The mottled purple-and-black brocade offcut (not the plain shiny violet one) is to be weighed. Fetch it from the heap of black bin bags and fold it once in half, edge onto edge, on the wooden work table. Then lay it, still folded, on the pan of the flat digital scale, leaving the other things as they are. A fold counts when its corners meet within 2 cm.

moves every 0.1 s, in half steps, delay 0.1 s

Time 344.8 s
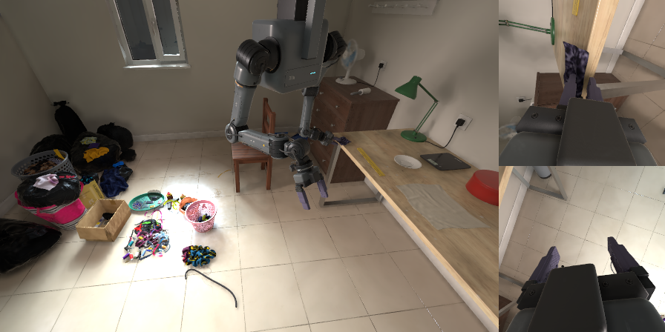C537 R566652391534582454419500441094e487623481 L667702592592536514465593495023e600607600

hold
L502500499500500500494
hold
L503498501500500500495
L503498501500500500495
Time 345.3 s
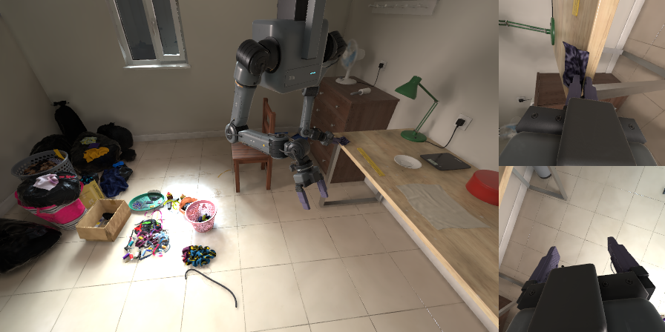C537 R566652391534582454419500441094e487623481 L667702592592536514465593494002e600607600

L503500501
L504500500
hold
L503500501
hold
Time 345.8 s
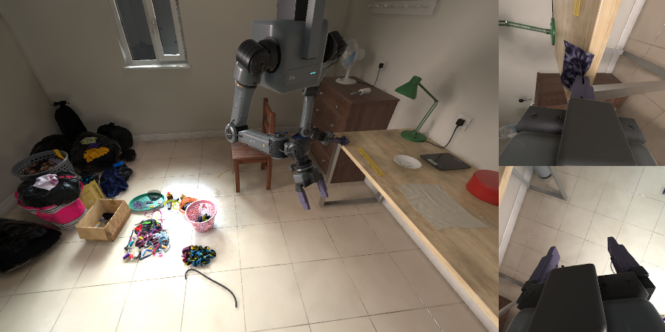C537 R566652391534582454420500441094e487623481 L668702592592536514465593495002e600607600

hold
hold
hold
L500492500499500503500
L500482500500500504500e497478527
L501474502499500507500e492470534
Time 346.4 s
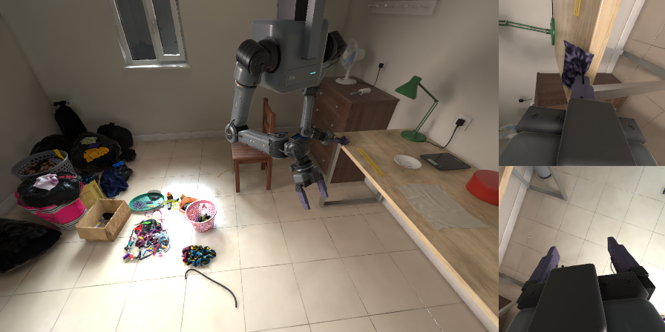C537 R566652391534582454419500441094e487623481 L668701592592537514464593494002e600605603

L501470497498502508500e498464538
L503466496499502507500e510462538
L507466496499500507500
L521458488498500508500
L538448479498502508500
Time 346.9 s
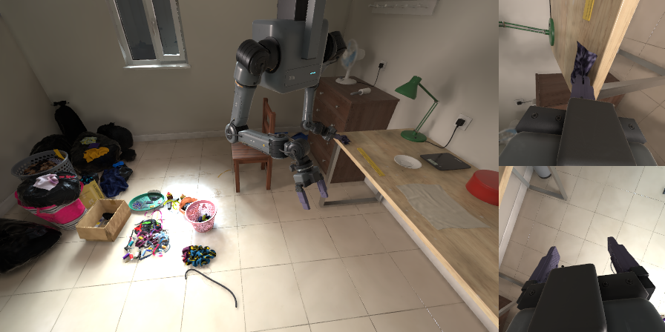C537 R566652391534582454420500441094e487623481 L669692591589544514457590494002e603594614

L552444474499502507500
L557446471499502507500
L558444468498502505500e564460520
L559444467498502505500e571458516
L562446468499500507500e564458512
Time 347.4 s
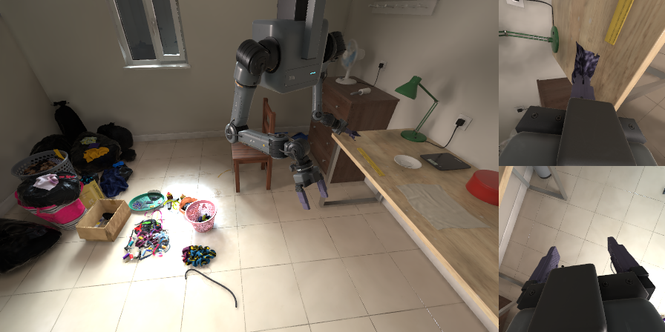C537 R566652391534582454420500441094e487623481 L683676583586550512450587493002e619582620

L562450468499500507500e559460508
L564456467498502505500
L570462466498502505500e541472500
L575470465
L575476465499500503500
